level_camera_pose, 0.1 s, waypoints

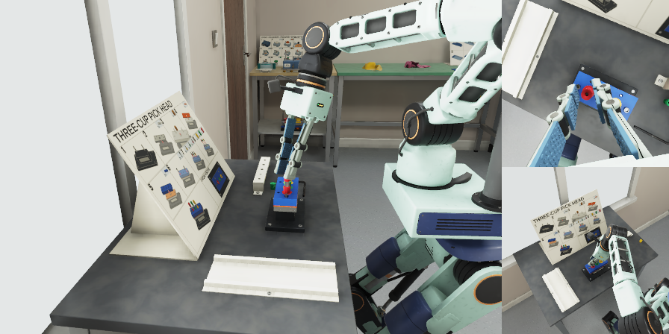R 73 323 783, -28 94 -18, -51 1 86, 24. Camera 1314, -1 38 93, 100 2 0
R518581446472594482449501586024

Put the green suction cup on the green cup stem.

R518576447472594483449501586024
